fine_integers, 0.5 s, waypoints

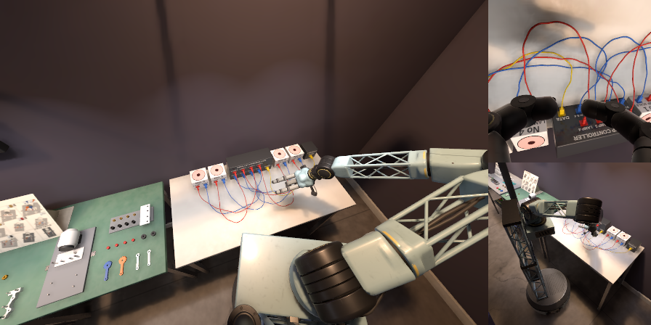R 543 -25 1109, 18 34 -92, -40 88 25, 26, tips 0 -26 157, 30 125 157, 0 23 160, -30 125 157. Base. Head 6 53. Camera 14 210 1987, 60 6 -80, 10 -100 0
54340,-2534,110917,-5501,28069,4457,2600,0,-2580,15746,3034,12484,15673,0,2349,15987,-3034,12472,15674,0,0,0,978,9206

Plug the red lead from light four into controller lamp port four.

done
